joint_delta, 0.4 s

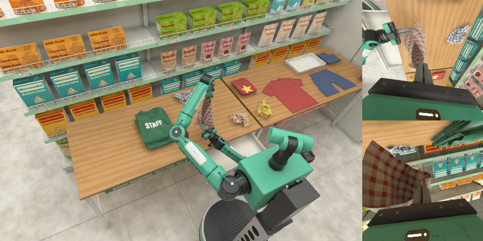R joints 14 -6 -37 97 -52 -35 50, 665 58 964, 99 17 0, -17 99 0, 2. L joints 95 18 -65 75 -93 98 137, 690 30 1235, 17 -26 -95, 96 -16 22, 2. Torso joints 670. Base. Camera -235 720 2359, 56 -30 -77, -43 -90 4

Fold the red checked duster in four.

R500500500500500500500498 L500500500500500500500502 B500500500
